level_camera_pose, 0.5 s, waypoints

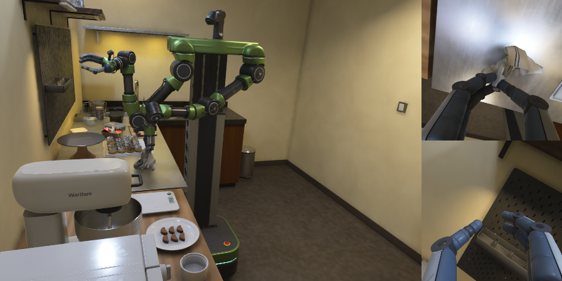R -600 136 1455, -84 -6 -55, -42 -58 70, 33, tips 0 -26 145, 12 25 147, -12 25 147. L -297 567 1491, 0 100 0, -53 0 85, 0, tips 0 17 143, 12 0 145, -12 0 145. Camera 1606, 2 31 95, 100 -7 0
R350534614416494445458442570033t500500500i500500500m500500500 L426642623500600500447500585000t500500500i500500500m500500500

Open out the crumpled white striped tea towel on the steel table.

R350518614416494445458442570034i500501500m500501500 L426626623t500486495i500511494m500512494
